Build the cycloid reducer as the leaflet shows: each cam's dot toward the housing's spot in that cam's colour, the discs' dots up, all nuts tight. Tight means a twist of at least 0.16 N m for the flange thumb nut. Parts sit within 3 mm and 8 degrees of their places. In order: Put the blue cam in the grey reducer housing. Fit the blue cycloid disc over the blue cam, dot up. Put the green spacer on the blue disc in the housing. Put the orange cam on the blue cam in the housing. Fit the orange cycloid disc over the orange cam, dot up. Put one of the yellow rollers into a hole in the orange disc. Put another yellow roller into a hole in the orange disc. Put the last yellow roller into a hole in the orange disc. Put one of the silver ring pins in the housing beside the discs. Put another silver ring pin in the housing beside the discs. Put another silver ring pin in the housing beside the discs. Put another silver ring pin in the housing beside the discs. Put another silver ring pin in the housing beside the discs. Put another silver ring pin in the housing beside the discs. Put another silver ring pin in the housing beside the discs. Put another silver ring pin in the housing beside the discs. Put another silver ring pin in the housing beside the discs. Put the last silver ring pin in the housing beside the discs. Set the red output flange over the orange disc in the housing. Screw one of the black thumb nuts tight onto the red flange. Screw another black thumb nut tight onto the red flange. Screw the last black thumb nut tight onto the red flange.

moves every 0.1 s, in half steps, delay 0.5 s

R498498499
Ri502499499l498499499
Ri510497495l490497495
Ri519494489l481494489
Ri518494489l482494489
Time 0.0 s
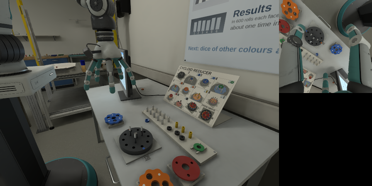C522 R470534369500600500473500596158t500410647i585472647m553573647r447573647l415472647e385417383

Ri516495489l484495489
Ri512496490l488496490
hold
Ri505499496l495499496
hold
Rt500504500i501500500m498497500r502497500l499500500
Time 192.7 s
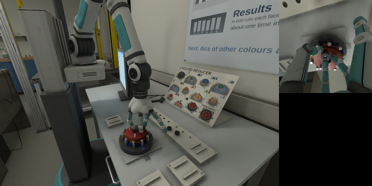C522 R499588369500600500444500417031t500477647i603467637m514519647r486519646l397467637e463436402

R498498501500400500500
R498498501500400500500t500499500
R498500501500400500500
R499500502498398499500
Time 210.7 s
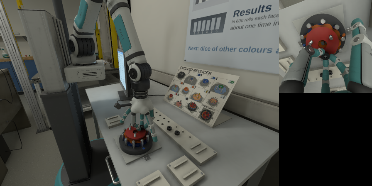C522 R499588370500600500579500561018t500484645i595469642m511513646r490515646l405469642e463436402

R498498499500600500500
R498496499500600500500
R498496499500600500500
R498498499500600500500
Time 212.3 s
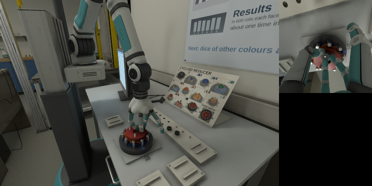C522 R499588369500600500430500428018t500483646i589471645m510513646r489514646l411471645e463436402

R499496502500572500500t500499500m500501500r500501500
R499496502500540500500
R500498500500508500500t500499500m500500499r499500500
R498498499498472499500m500500499r499500499
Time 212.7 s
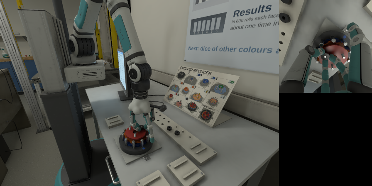C522 R499588369500600500400500497018t500483646i589471645m510513646r489514646l411471645e463436402

R498498501498442499500t500497499m501502499r498502499
R499498502500420500500t500496499m502503499r498503499
R500498500500406500500
R498498499500400500500t500498500i508497496m502502500l492497496
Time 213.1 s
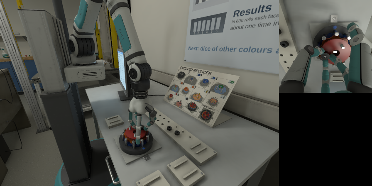C522 R499588370500600500412500547022t500481646i589471645m511515647r489516647l411471645e463436402

R498498501500398500500t500499501i513496492m501502501r500501501l487496492
R498500501500396500500i513496492m501501501l482494489
R499500502500398500500i513496491l485495489
R499498502500398500500i509497493l488496491
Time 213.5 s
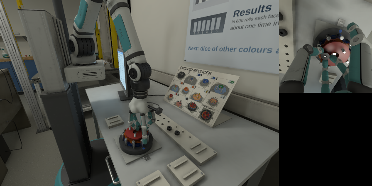C522 R499588370500600500401500510026t500479646i589471645m512517646r487517646l411471645e463436402

R498498499500398500500i507498495l493498494
R498498499500398500500i505498496
R498498501500398500500
R499498502500398500500i503499497l498499498
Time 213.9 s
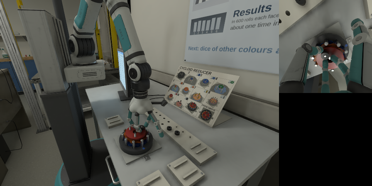C522 R499588369500600500429500430031t500476646i600467638m514519646r486519647l397466637e463436402

R500498500500398500500i503499498l497499497
R498498499500398500500
R498498501498398499500l499500499
R499498502498398499500
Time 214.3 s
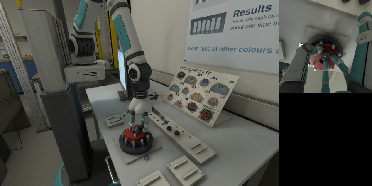C522 R499588369500600500489500401031t500476646i609465632m514519646r486519647l389464631e463436402

R499498502500408500500t500503500m498497500r502497500
R498498499500422500500t500504500r503496500
R498498499500448500500t500504500m497496500r503496500
R498498501499478502500t500504500m497496500r503496500
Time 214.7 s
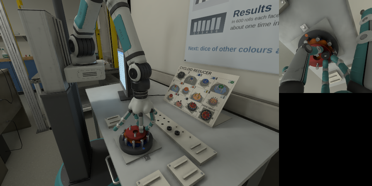C522 R499588369500600500563500422031t500476646i613463629m514519646r486519647l388463630e463436402

Rt500504500m497496500r503496500
R499500502t500504500m500500499r502498500
Rt500504497m497495497r503496497
R498500501501518498500t500513492i497501502m492489493r508489492l501500501
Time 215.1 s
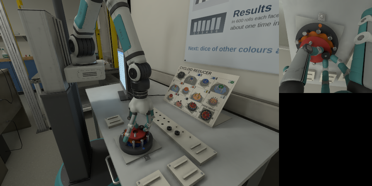C522 R499588369501600500598500481027t500479646i613463629m513517646r487517647l389464631e462436402

R498500501501542498500t500521486i494502505m488482488r512483487l504501503
R498498501500568500500t500516490i494502505m490487491r509487491l507502506
R499498502500590500500t500516490i494502505m490487491r510487491l507502506
R499498502500602500500t500518489i494502505m489485490r511485490l506502505
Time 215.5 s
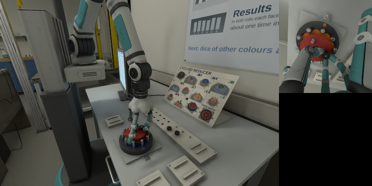C522 R499587369500600500600500491021t500482647i613463629m511516647r489515648l389464631e463436402

R500496500500604500500t500520487i494502505m488484489r512484488l505502504
R500496500500604500500t500521486i494502504m488483488r513483487
R500498500500604500500i494502504
R500498500500604500500i495502503
